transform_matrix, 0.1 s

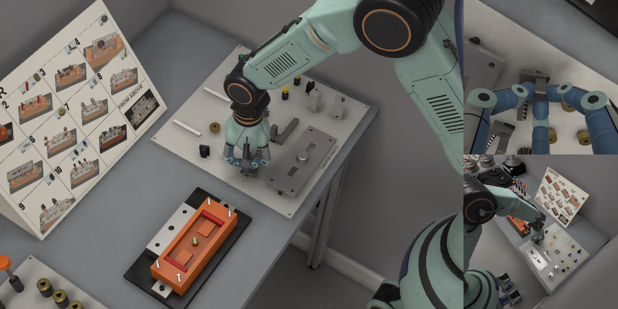R 455 35 40, 0 0 -100, 100 0 0, 5, tips 0 -14 145, 8 7 144, -6 3 143. Base. Camera 47 704 1153, 32 -49 -81, -83 -56 0
matrix: -0.004 1.000 -0.001 0.455 1.000 0.004 0.002 0.035 0.002 -0.001 -1.000 0.040; gripper: 0.005; thumb: 0.000 -0.014 0.145; index: 0.008 0.007 0.144; middle: -0.006 0.003 0.143
base: 0.000 0.000 0.000

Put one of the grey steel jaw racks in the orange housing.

matrix: -0.004 1.000 0.000 0.455 1.000 0.004 0.002 0.035 0.002 0.000 -1.000 0.041; gripper: 0.000; thumb: 0.000 -0.003 0.140; index: 0.002 -0.003 0.139; middle: -0.001 0.000 0.141
